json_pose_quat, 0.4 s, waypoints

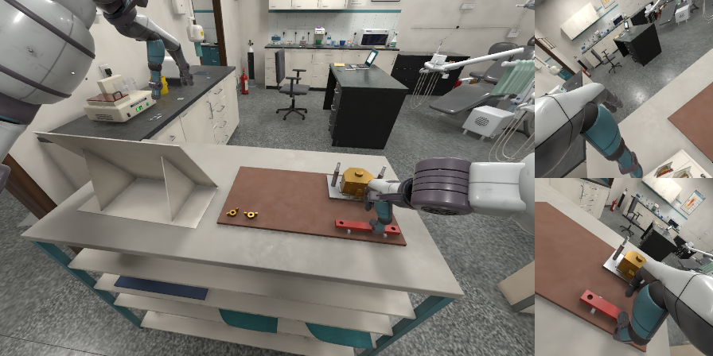R 670 -146 58, 1 -1 -100, 99 15 1, 20, tips 24 30 133, 25 87 135, 8 54 93. L 736 460 348, 0 0 -100, -100 0 0, 119, tips 21 14 152, 30 -130 154, 6 -130 154. Camera 222 25 508, 75 22 -63, 29 -96 0
{"right": {"position": [0.670, -0.146, 0.058], "rotation": [0.005, 0.652, 0.758, 0.001], "gripper": 0.020, "thumb": [0.024, 0.030, 0.133], "index": [0.025, 0.087, 0.135], "middle": [0.008, 0.054, 0.093]}, "left": {"position": [0.736, 0.460, 0.348], "rotation": [0.000, 0.707, -0.707, 0.001], "gripper": 0.119, "thumb": [0.021, 0.014, 0.152], "index": [0.030, -0.130, 0.154], "middle": [0.006, -0.130, 0.154]}}

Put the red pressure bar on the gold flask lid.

{"right": {"position": [0.663, -0.148, 0.015], "rotation": [-0.001, 0.652, 0.758, 0.001], "gripper": 0.021}, "left": {"position": [0.737, 0.460, 0.348], "rotation": [0.000, 0.707, -0.707, 0.000]}}
